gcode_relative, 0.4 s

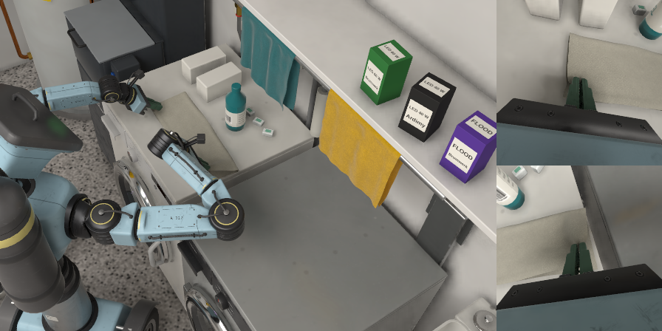R 357 -418 57, 39 -47 -79, -77 -64 1, 4. L 614 -174 21, 47 -57 -67, -77 -63 0, 3. Camera -727 -746 1422, 63 11 -77, 21 -98 3

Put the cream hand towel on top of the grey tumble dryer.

T1 G91 G1 X0.0 Y0.0 Z0.0 A0.0 B0.0 C0.0 S5.5
T2 G91 G1 X0.4 Y-1.0 Z15.8 A0.0 B0.0 C0.0 S4.5
